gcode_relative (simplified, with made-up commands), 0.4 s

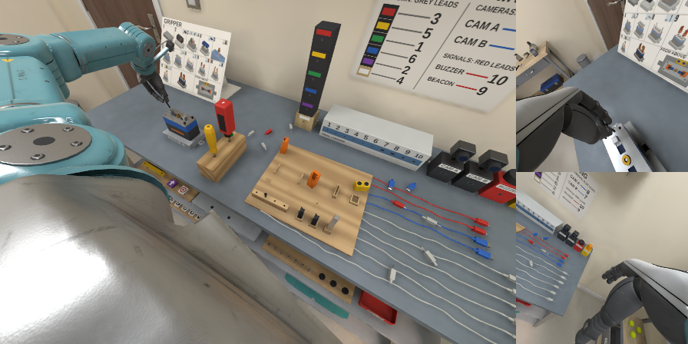R 369 -448 405, 0 0 -100, 100 0 0, 96, tips 15 -12 123, 21 106 124, 4 106 125. L 322 765 156, 21 -16 -96, 22 -95 21, 2, tips 15 -39 124, 24 -54 125, 7 -57 125. Base. Head 45 52. Camera 99 53 565, 43 43 -79, 71 -71 0

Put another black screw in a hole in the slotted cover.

T2 G91 G1 X5.9 Y2.1 Z-4.5 A0.0 B-0.7 C0.3 S0.0
